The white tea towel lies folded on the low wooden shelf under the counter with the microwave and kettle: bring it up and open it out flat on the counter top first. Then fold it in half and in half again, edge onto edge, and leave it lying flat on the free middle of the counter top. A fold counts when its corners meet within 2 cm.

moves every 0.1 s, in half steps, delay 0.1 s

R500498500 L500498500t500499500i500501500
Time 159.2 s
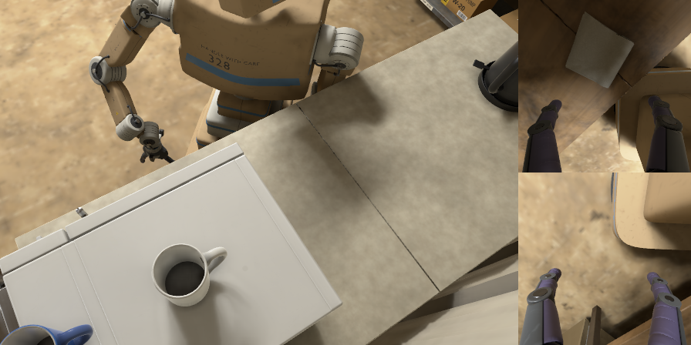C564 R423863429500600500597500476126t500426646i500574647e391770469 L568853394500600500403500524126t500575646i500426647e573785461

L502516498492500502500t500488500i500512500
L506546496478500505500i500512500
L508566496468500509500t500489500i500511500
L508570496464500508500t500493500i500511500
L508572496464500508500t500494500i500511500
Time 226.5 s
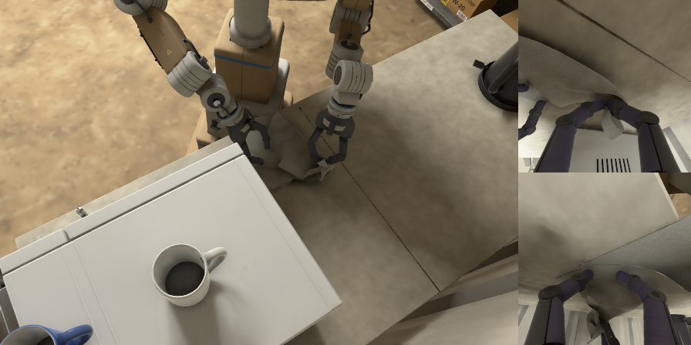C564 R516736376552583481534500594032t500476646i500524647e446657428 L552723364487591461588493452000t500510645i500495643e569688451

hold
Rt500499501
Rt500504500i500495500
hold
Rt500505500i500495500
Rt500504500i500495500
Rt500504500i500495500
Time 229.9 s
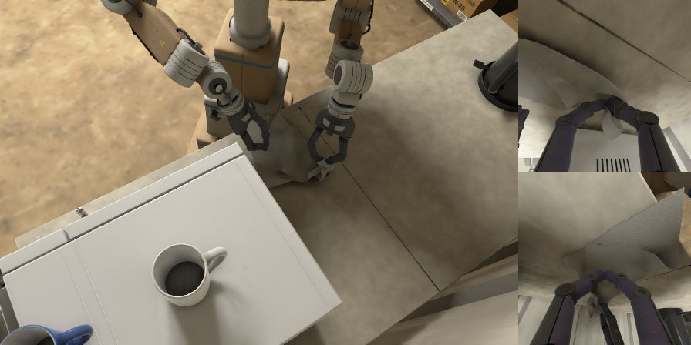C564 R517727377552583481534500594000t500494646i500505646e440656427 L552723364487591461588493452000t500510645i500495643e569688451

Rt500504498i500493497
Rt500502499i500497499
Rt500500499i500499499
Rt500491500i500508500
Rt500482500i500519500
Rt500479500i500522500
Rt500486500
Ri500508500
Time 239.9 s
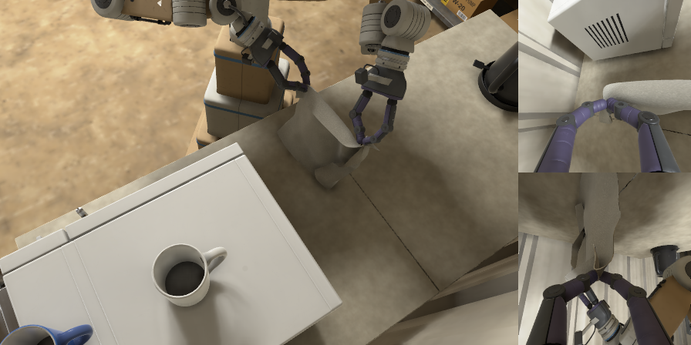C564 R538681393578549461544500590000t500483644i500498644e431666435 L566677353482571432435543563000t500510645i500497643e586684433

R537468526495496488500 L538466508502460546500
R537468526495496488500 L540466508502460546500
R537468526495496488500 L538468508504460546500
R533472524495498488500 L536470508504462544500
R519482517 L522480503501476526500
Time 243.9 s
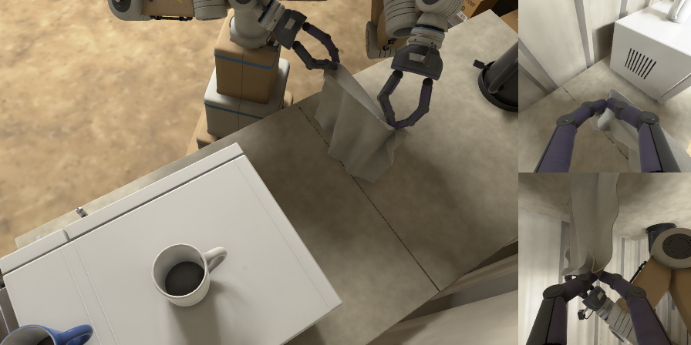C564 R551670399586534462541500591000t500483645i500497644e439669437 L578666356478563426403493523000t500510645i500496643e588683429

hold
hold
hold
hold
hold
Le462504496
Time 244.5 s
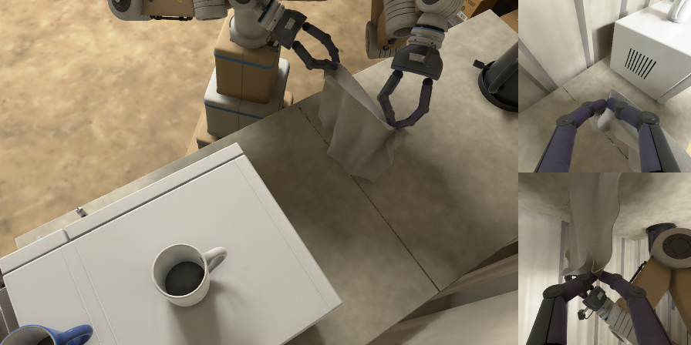C564 R551670399586534462541500591000t500483645i500497644e439669437 L578666356478563426403493523000t500510645i500496643e588683429

Le430506493
Le418504490
Le422498488
Le434496489
Re492490490
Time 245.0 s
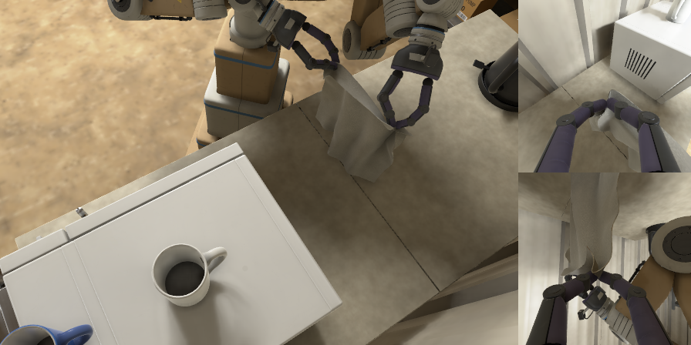C564 R551670399586534462541500591000t500483645i500497644e439669438 L578665356478563426403493523000t500510645i500496643e573684428

Re485478477
R500500508e487476477 L504500500
R506506510e497488488 L514504503500498496500
R509512514500500502500 L522508505502496494500
R513514517 L526512507502494494500
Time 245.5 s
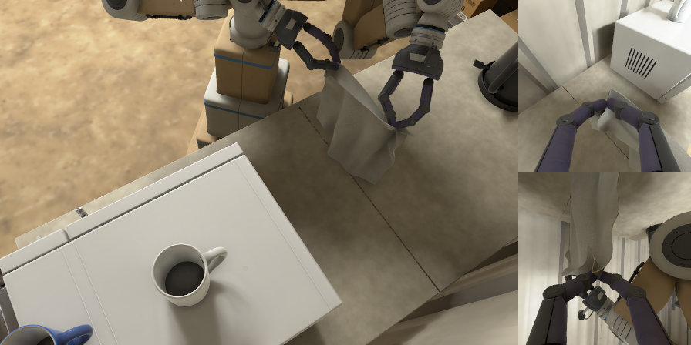C564 R552671399586534462541500591000t500483645i500497644e438665434 L579666356479563426403494522000t500510645i500496643e569684428

R515512517502498502500 L526512507502494494500
R513514517502498502500t500522490 L528510505502494494500
R513514517 L528510505502494492500
R513514519500500504500 L528512505502494492500
R505516516502500504500i500472479 L520514501502496492500
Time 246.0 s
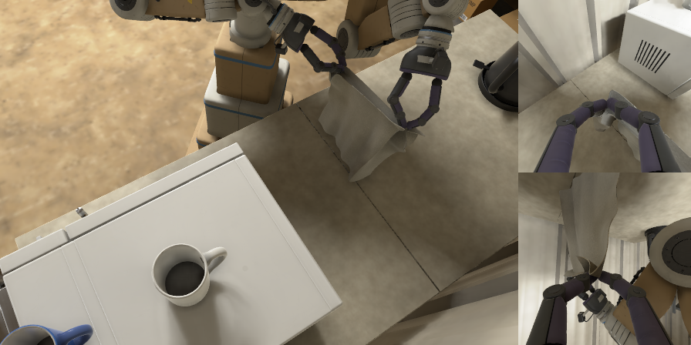C564 R557675401585536462541500591000t500482645i500497644e442666435 L586669358485566427402498518000t500511645i500497643e572685430

R488526505504502508500 L496522490504502490500
R470534497504502510500 L473530481505506486500
R460536492503504512500t500523489e480510509 L463536476505508484500
R458536494505504512500 L461536478505508486500
R458540494506506510500 L461540478507512488500
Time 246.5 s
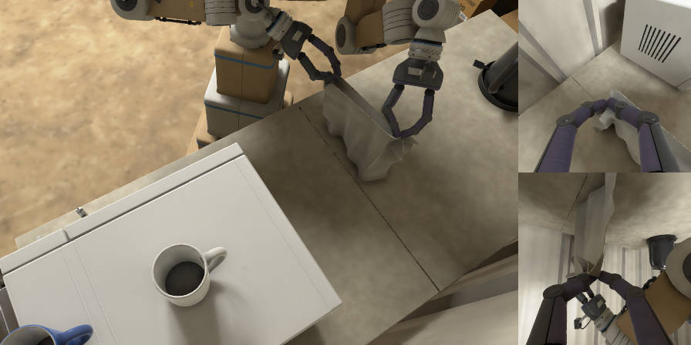C564 R554682399582542461543500590000t500482645i500497644e441667436 L583677356489571430403506522000t500511645i500497643e571686435

R454544492506508510500 L459542476510516490500
R454544492506510510500 L457542474512516491500
R452544492506510510500 L457540474512516493500
R452544492506508508500 L457540476510518492500
R452544492506508508500 L455540476510518492500
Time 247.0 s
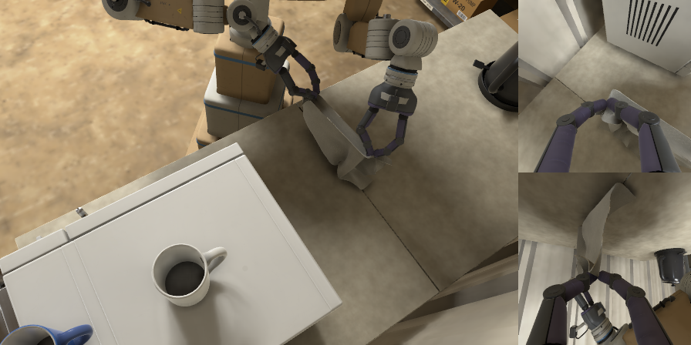C564 R545692396576550458549500587000t500482645i500497644e435669438 L573687351487578439406510534000t500511645i500497643e570686435

R454544492504510510500 L455542476508518492500
R452544490506510510500 L455542476508518492500
R449542488506510510500 L451540474506516494500
R447540484508510510500 L447540472506514494500
R445538483508510510500 L443538469504514494500
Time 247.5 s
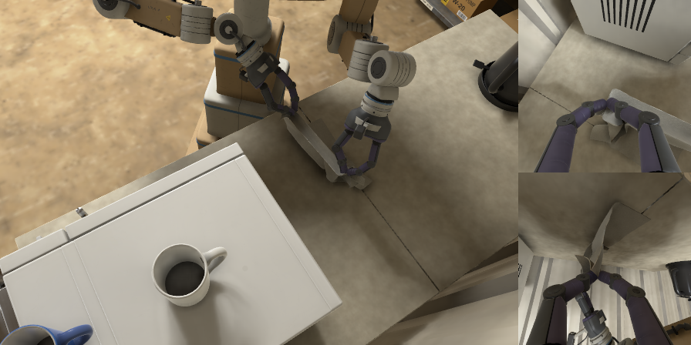C564 R532704390567558454557500582000t500482645i500497644e429670440 L560700345482585451414511550000t500511645i500497643e565684432

R445538483508510510500 L443538469504514492500
R443538483508510510500 L443540471502514492500
R445538483508508510500 L445540471500514492500
R445538483508510508500 L443538471498512492500
R447534486506510508500 L447536474498510492500
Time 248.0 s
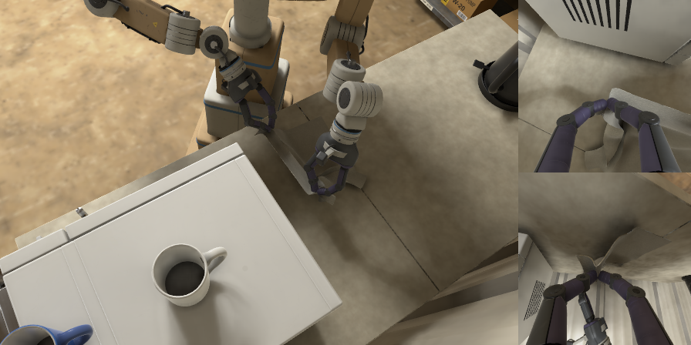C564 R519714384558566452564500577000t500482645i500497644e424670441 L545711338481588457422513561000t500511645i500497643e560682427

R458526490506508508500 L461528480498508494500
R468520495504506506500 L471522485496506496500
R474516497504504506500 L477520485
R474516497504504506500 L477520487496504500500
R474514495504506504500 L477520485496504500500
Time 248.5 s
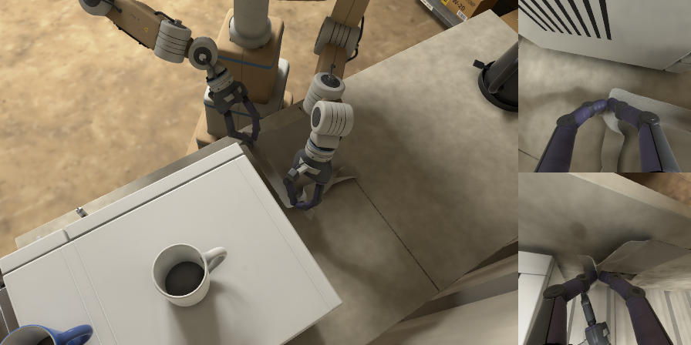C564 R509721380552571452568500573000t500483645i500497645e422670441 L535720333482589458426516565000t500511645i500497643e556679423

R474516497504506504500 L479520485494504500500
R474516497504504504500 L477520487494504500500e492494492
R476514499504504504500 L480518489494504502500e496496492
L490510492
R492502506
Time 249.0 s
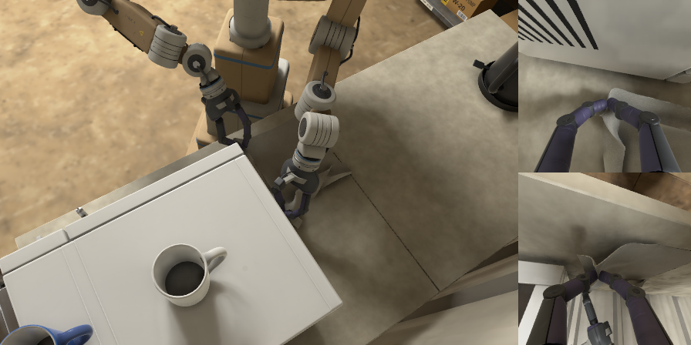C564 R504725377548573451571500570000t500483645i500497645e421670441 L529726330480588457428517567000t500511645i500497643e553678422

hold
hold
L502496498498500498500
hold
hold
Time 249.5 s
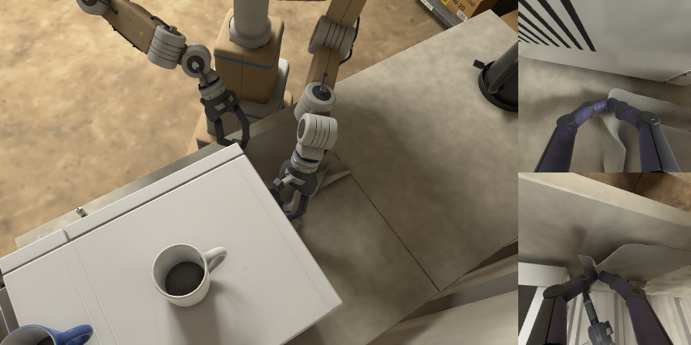C564 R503726377547574451572500570000t500483645i500497645e421669441 L528726330480588457428517567000t500511645i500497643e553678422

R490516504 L500510496
R484532499 L496524494
R480538499 L494530492
R480534499 L494528492
R484522501 L496516496
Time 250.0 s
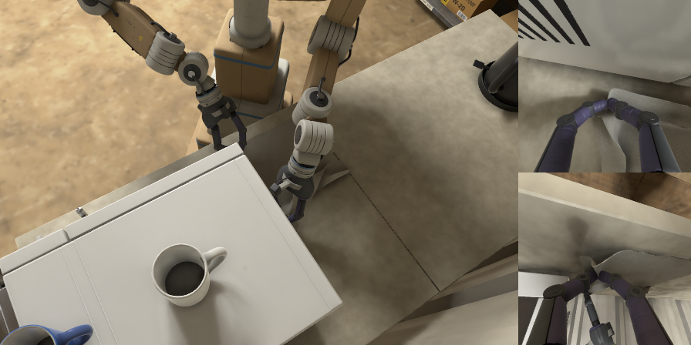C564 R501732375547574451572500570000t500483645i500497645e421670442 L527732329480588457428517567000t500511645i500497643e553677421

R492510506
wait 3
Rt500522490i500472479 L502498498
Rt500516494i500484488 Lt500486493i500515491
Rt500503499i500508499 Lt500502499i500495500
Rt500494501i500525502 Lt500513501i500481503
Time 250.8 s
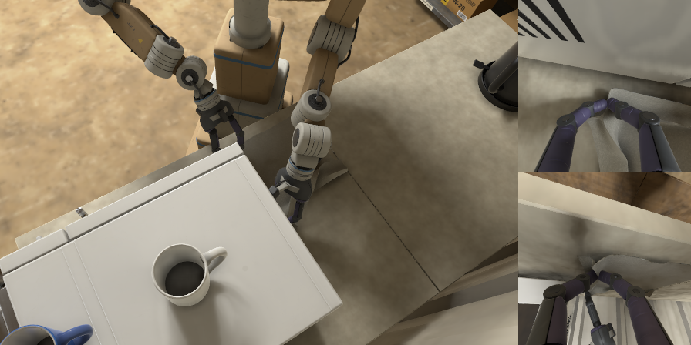C564 R500734375547574451572500570000t500483645i500497645e421670442 L526733329480588457428517567000t500511645i500497643e552677421

Rt500491501i500527502 Lt500514501i500479503
hold
Rt500496500i500509500 Lt500504501i500492501
Ri500502500 Li500498500
hold
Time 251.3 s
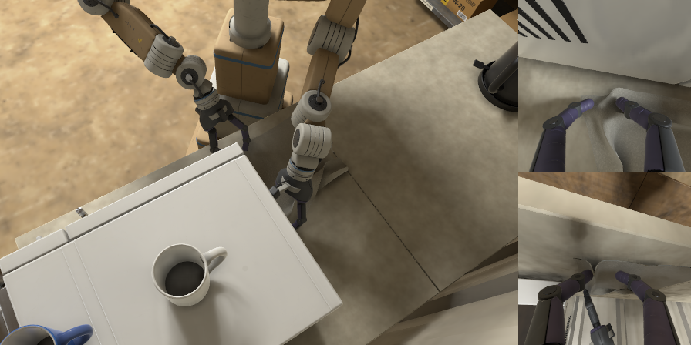C564 R499734376547574452572500570034t500475646i500525647e421671443 L527733328480588456428518567033t500526646i500475646e552677421

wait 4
R502498502 L500496504
hold
hold
hold
R496478510 L502480506500500498500
R491458518 L504460510498498496500
R489450522 L505450512
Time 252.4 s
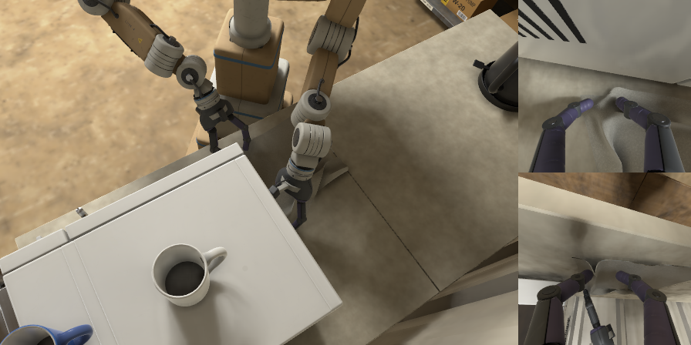C564 R499733376547574452572500570034t500474646i500525647e420671443 L527732329481588456428518567033t500525646i500475646e552677421

R493452522 L505454512500496498500
R505466522502502502500 L515466513504486504500
R517480521502504502500 L525476513508476510500
R525484521502504500500 L531482513509470512500
R525486523500504500500 L531482515511470515500
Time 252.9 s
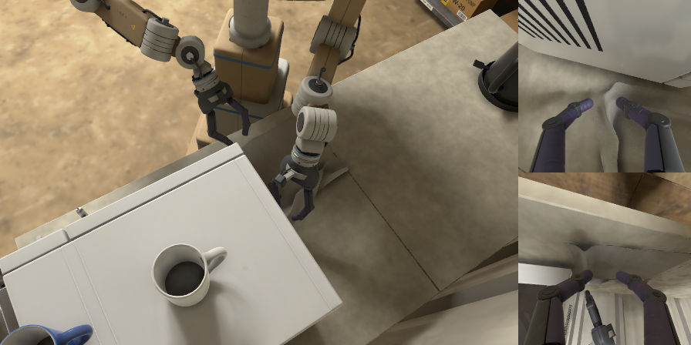C564 R499723381545575451573500569034t500474646i500525647e417670443 L530722332483588456421515560033t500525646i500475646e555679423

R525486525500504502500 L529482515511470515500
R523486525502504502500 L529480515509468512500
R523486523502506500500 L531480513509468512500
R525486523500506500500 L531482513509468512500
R525486523500504502500 L529482515512468511500
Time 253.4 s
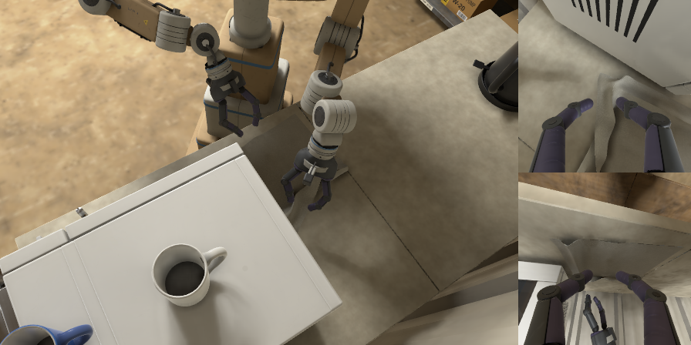C564 R506720387543575450576500565034t500474646i500525647e421672444 L538718335484590460407499535033t500525646i500475646e557680423

R525486523502504502500 L529482515512468511500
R523486523502504500500 L529482513510468510500
R523486523500504500500 L529482513510470510500
R513490517 L518488511508480506500
hold
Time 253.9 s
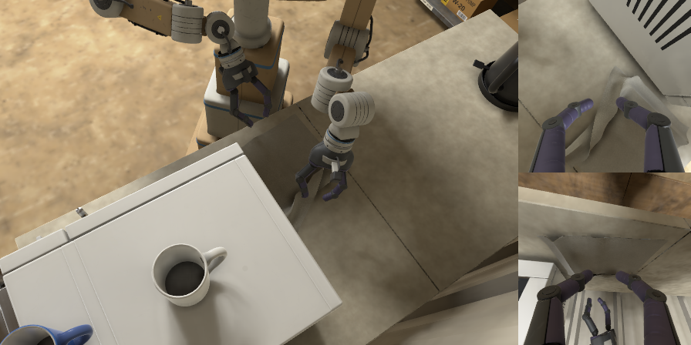C564 R512717392540576449578500562034t500474646i500525647e427674445 L547714338486592464401487507033t500525646i500475646e563680421

hold
L498496502
hold
R500498502
R504502502t500492500i500508500 L504500510502494500500t500512500i500488501
